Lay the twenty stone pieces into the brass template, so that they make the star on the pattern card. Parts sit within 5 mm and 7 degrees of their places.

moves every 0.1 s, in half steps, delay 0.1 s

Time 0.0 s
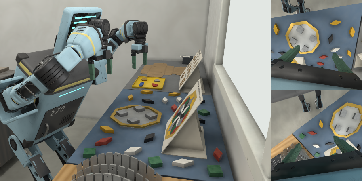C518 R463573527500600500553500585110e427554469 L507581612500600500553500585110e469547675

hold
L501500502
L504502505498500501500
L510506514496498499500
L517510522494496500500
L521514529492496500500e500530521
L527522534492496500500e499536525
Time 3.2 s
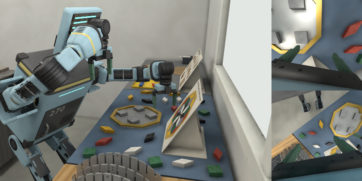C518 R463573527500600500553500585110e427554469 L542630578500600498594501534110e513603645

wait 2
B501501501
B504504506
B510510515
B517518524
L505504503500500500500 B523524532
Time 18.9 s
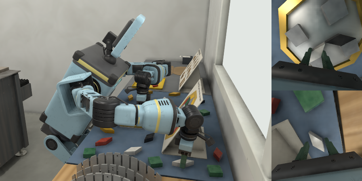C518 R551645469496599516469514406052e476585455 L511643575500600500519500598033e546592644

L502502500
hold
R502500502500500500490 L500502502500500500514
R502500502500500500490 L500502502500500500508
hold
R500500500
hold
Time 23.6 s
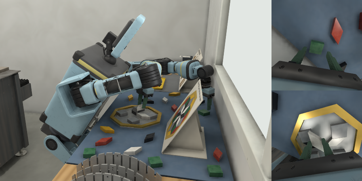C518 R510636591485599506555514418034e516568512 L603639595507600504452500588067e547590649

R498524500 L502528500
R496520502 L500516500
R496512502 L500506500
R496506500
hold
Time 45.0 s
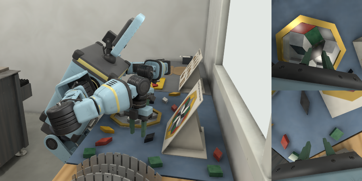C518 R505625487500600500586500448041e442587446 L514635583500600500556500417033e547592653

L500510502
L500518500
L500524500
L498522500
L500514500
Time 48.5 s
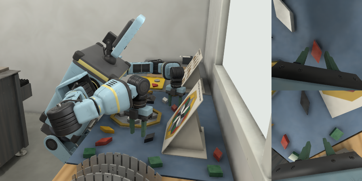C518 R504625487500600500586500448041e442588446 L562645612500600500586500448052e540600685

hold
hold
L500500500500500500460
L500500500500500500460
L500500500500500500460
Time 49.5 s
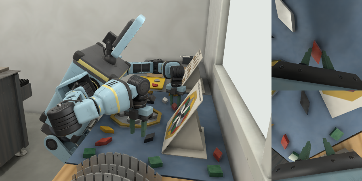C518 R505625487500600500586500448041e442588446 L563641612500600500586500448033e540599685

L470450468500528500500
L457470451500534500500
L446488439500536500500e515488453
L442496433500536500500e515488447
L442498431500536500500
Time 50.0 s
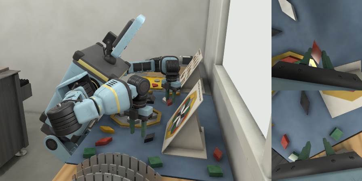C518 R505625487500600500586500448041e442588446 L552632600501600500568500427033e543594677

L442500433500536502500e512486437
L440502434500534502500e508470441
L440500434500534500500
L442500433500534500500
L442502433498536500500
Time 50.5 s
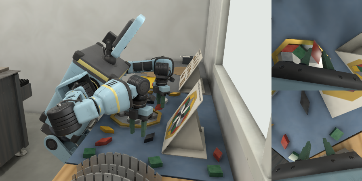C518 R504625487500600500586500448041e442588446 L536632582500600501540500408033e546589659

L442502435498536500500
L440500434500536500500
L440500434500534500500
L442500433500534500500e483490421
L444502435498534500500
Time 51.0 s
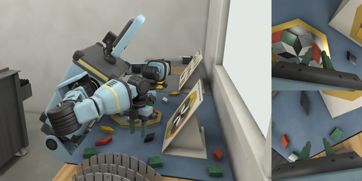C518 R504625487500600500586500448041e442588446 L519633563500600500507500400033e545589637

L453512447498536500500
L465522460500534500500
L483518479500520500500
hold
hold
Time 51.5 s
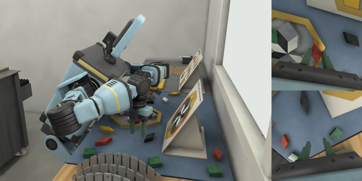C518 R504625487500600500586500448041e442588446 L510636552500600500481500402033e541590622

hold
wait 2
L500504500
L498510502
L498520506
L501526512
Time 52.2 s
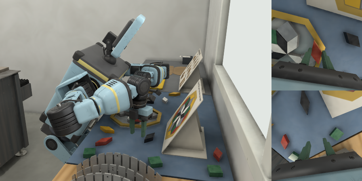C518 R504625487500600500586500448041e442588446 L510637553501600500481500402033e541590623

L500526506500500502500
L498522498
L498516498
L500508500500500500515
L500502500500500500508
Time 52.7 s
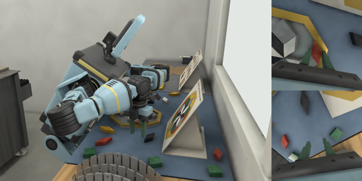C518 R504625487500600500586500448041e442588446 L510643554500600500481500402033e542594624

hold
hold
L500494500
L500470500
L502450502500498500500
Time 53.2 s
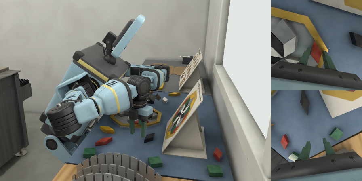C518 R505625487500600500586500448041e442588446 L510642554500600500481500402041e542594624

L507462510504486506503
L509482519511474511500e505492514
L516492527511468513496e507496522
L520490533511468515500
L524488535511468515500
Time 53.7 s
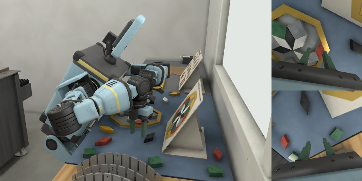C518 R505625487500600500586500448041e442588446 L512635558491599506501506400040e542590626

L524490533509468515500
L526488530507468518500
L528488528507468518500
L528488526507468518500
L528488524505468518500
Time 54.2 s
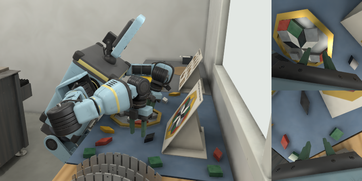C518 R505625487500600500586500448041e442588446 L520632567473596508529516406040e545593637

L529488522503468518500
L533486520503470518500e504502538
L533486516501470518500
L535486512501468518500
L537486510499468518500
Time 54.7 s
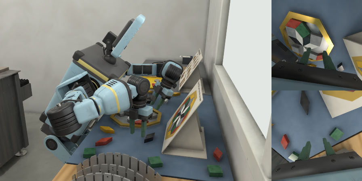C518 R504625487500600500586500448041e442588446 L528628572456590499552525418040e547595647

L537486508499468518500
L538486506497468518500
L540484502495468518500
L540484498495468516500
L540486496495468516500e499504520
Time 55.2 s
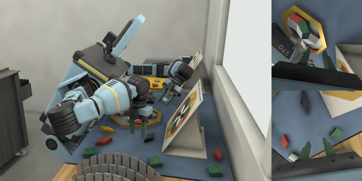C518 R505625487500600500586500448041e442588446 L539624574443580481569534436040e547598655

L542486493493468516500e499504520
L541486489491468517500e499508518
L541486487489468515500
L543484487489468515500
L543486485489468515500
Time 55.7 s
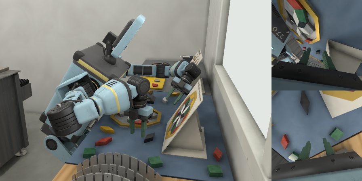C518 R505625487500600500586500448041e442588446 L550619571441569457580541457040e547600660

L543488483489468513500
L545486479487468513500
L543486477485468513500
L537488480485468511500
L527490484487470509500e495512524
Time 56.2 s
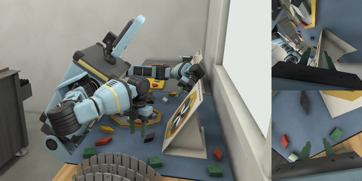C518 R505625487500600500586500448041e442588446 L562616566450555433584548476040e546604663

L515494491490482505500
L504498498496494500500
hold
hold
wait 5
L494500472
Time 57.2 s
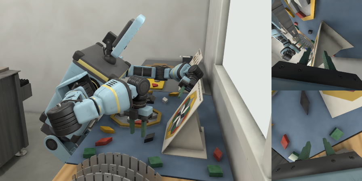C518 R504625487500600500586500448041e442588446 L565615564457550425585549484040e545606666

L491500444
L491500444
L494500464
L497500484500500500500
hold
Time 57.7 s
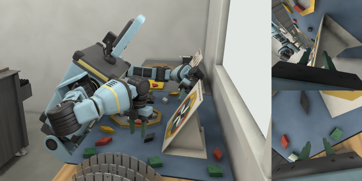C518 R504625487500600500586500448041e442588446 L563615554456550425585549483040e546606658

hold
L500500500500500500460
hold
hold
hold
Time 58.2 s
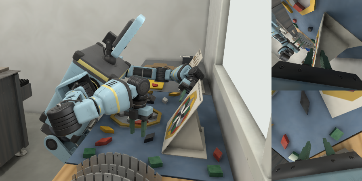C518 R504625487500600500586500448041e442588446 L563615554456550425585550483016e546606657

hold
hold
R504500498500500500526 L500500502
R521504491500496498500 L503500516
R545508483498490498500 L508500532e498496528
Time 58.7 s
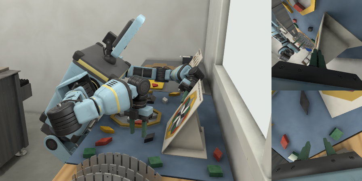C518 R505625487500600500586500449051e442588446 L563615554456550425585550483002e546606658

R571512474498486496500 L511500553e497496542
R588514465498484496500 L514500569e493502553
R592514462498482494500 L515500575e491504555
R594514460498482494500 L515500573e489502553
R594516460498482494500 L515500575e487502551
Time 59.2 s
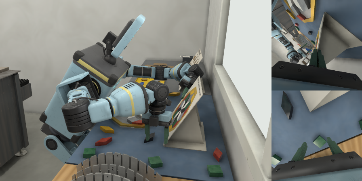C518 R526628478504600499592496462067e453585448 L567615571456550425585550483002e545607669

R596516460498482494500 L515500575e485500551
R594516462498482494500 L515500575e485502547
R594516462498482494500 L515500573e485498545
R594516460498482492500 L513500573
R596516460498482492500 L512500571
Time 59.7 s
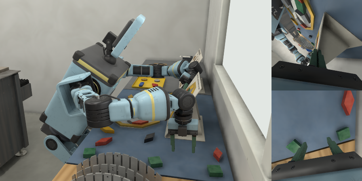C518 R552633468508600498597492478067e471584453 L570615591456550425585550483002e541607683

R596512462500482494500 L512500559
R592510464500484494500 L509500542
R578512469498486494500 L503500520
R559514476498490494500 L500500506
R531508488500494496500 L500500500
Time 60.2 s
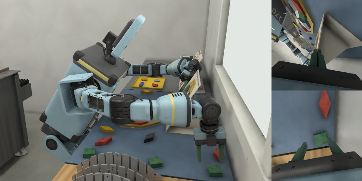C518 R576637458512599499599487493067e490586464 L572615603456550425585550483002e538607690

R510504495
hold
hold
R504520496
R506540494500498500500
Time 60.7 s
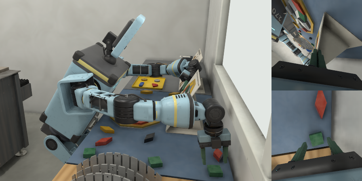C518 R578638457514599499599486494067e494587467 L572615603456550425585550483002e537607690

R506540496
R502526498
R500514500
R500506500
hold
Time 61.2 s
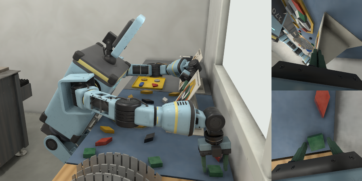C518 R579646456514599499599486495067e495591467 L572615603456550425585550483002e538607690

R500500500500498500460
R500500500500498500460
R500500500500500500460
R500500500500500500460
R500494500500500500490
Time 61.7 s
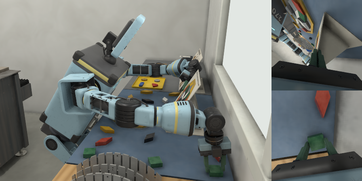C518 R579646456514599500599486496049e495591467 L572615603456550425585550483002e538607690

R500470500500500500490
R498442506500500498490
R486438525500502498500
R471450546e467470478
R458470569500502502500e462476474
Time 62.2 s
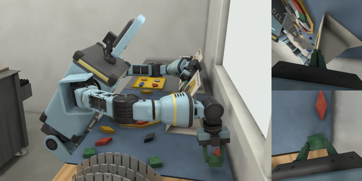C518 R577635460515599499599485495049e493587466 L572615603456550425585550483002e538607690

R449484587500504502500e458486473
R444496594e462490476
R442498598502504500500
R442502598 L500500500
R442500600502504502500
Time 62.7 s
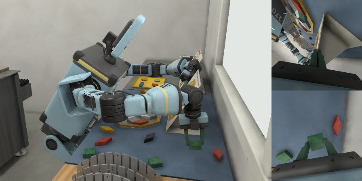C518 R563632484515599498599485492049e483582459 L572615603456550425585550483002e538607690

R444500598500504502500
R446500598500504500500
R444500598502504500500
R442500598502504502500e515482513
R444500598500504502500
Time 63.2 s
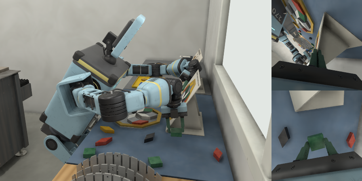C518 R547632511514599498598485488049e482581459 L572615603456550425585550483002e538607690

R444500598500504500500
R442502598
R442502598502502500500
R444502596500504502500
R442500598500504502500e554472559
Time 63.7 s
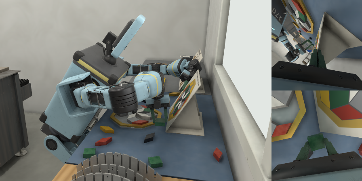C518 R531633537514599498598485485049e491576467 L572615603456550425585550483002e538607690

R442500598500504500500e554470567
R446502594502504500500e551472573
R455516577e544486567
R466526558500502500500e539502554
R482520531e524508531
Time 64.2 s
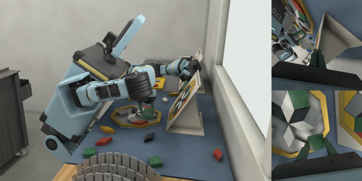C518 R517635561514599497597486482049e505570485 L572615603456550425585550483002e538607690

R495506508e506502508
Re500502498
hold
R502500500
R502502500500502500500
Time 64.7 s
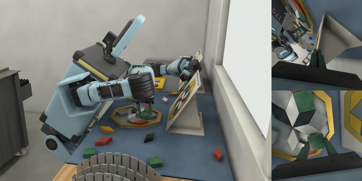C518 R516637563514599497597486482049e508571489 L572615603456550425585550483002e538607690

R502508500
R498516502502502500500
R494524504
R496526502500500500500
R500522498
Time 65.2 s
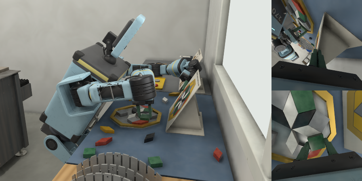C518 R515641564514599497597486480049e509573489 L572615603456550425585550483002e538607690

R500514498
R500506500500500500514
R500502500500500500507
hold
hold
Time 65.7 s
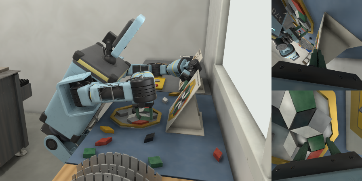C518 R515644563514599497597486480056e510575489 L572615603456550425585550483002e538607690

R500494500e498492500
R500470500e492476498
R502448498500498500508e486468495
R507460478496484502500e481484481
R517482453492470504500e474498462
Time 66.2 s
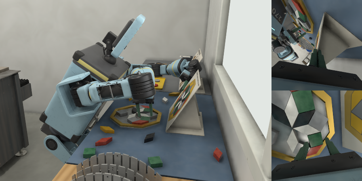C518 R516637563514599497597486482063e508571489 L572615603456550425585550483002e538607690

R530496428490464505500
R537500412488464503500
R542502405488462503500
R546502407488462503500
R553500411488462501500
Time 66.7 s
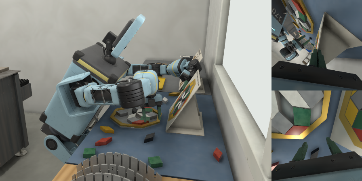C518 R525636541512599492598489517064e498574474 L572615603456550425585550483002e538607690

R557498414488462499500e459510460
R561500416488464499500e466506470
R567500418488464499500e472508476
R569498424490462497500e481508485
R574498425490462497500
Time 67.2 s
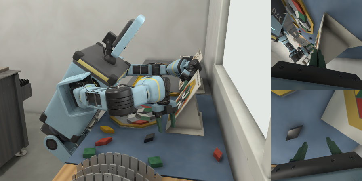C518 R542636518516598487586493551064e488578464 L572615603456550425585550483002e538607690

R578498429488462495500
R580498433488462495500
R584498437490462495500
R589500440492462493500
R591500444492462493500e519504513
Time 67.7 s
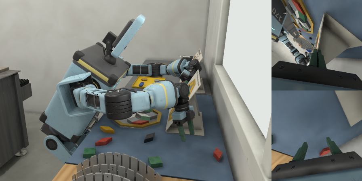C518 R564635499525596485562496578064e487581462 L572615603456550425585550483002e538607690

R593498450491462491500
R595496456491462491500
R594500460491462491500
R580504471493462488500
R561508480495466490500
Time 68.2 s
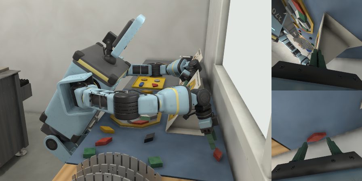C518 R588635486537592489531499595064e494583467 L572615603456550425585550483002e538607690

R534504492496478492500
R512500499
hold
hold
R506524500
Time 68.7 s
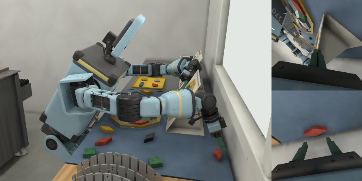C518 R594636484542590492518501598064e497586469 L572615603456550425585550483002e538607690

R512544497
R510546497
R504534500
R500518500502502500500
R496508502
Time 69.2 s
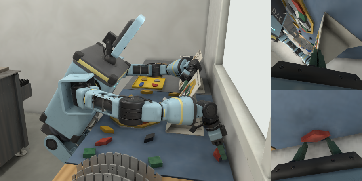C518 R596645483542591492518500598064e498590470 L572615603456550425585550483002e538607690

R484502505500500500500
R470500506
R456500507e470486474
R450500507e464490470
R450500509e464496472
